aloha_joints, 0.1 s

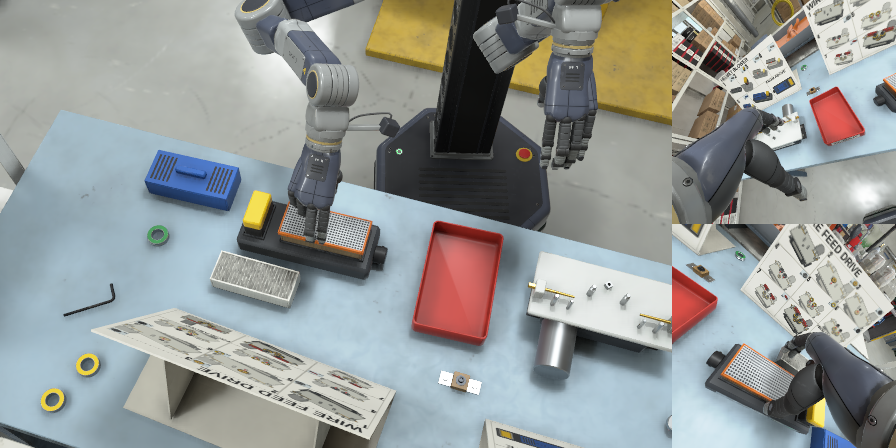R joints 63 76 -67 94 55 -83 36, 549 -355 986, 0 0 -100, 97 -23 0, 83, tips 15 -2 124, 24 96 125, 6 96 126, -10 40 66, -22 39 60. L joints -57 80 27 90 -59 -115 -7, 476 -4 1141, 0 0 -100, -100 0 0, 96, tips 15 12 123, 21 -106 124, 4 -106 125, -13 -107 122, -28 -104 102. Torso joints 531. Camera 1210 -299 2165, -48 -3 -88, -4 100 -1
[-0.988, 1.394, 0.463, 1.573, -1.030, -2.014, -0.130, 1.00, 0.015, 0.012, 0.123, 0.021, -0.106, 0.124, 0.004, -0.106, 0.125, -0.013, -0.107, 0.122, -0.028, -0.104, 0.102, 1.106, 1.334, -1.175, 1.643, 0.957, -1.451, 0.620, 0.87, 0.015, -0.002, 0.124, 0.024, 0.096, 0.125, 0.006, 0.096, 0.126, -0.010, 0.040, 0.066, -0.022, 0.039, 0.060, 0.531]

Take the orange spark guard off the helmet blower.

[-0.987, 1.394, 0.463, 1.573, -1.030, -2.014, -0.131, 1.00, 0.015, 0.012, 0.123, 0.021, -0.106, 0.124, 0.004, -0.106, 0.125, -0.013, -0.107, 0.122, -0.028, -0.104, 0.102, 1.113, 1.312, -1.189, 1.648, 0.938, -1.435, 0.619, 0.87, 0.015, -0.003, 0.124, 0.023, 0.095, 0.125, 0.006, 0.096, 0.126, -0.010, 0.040, 0.066, -0.021, 0.039, 0.060, 0.531]
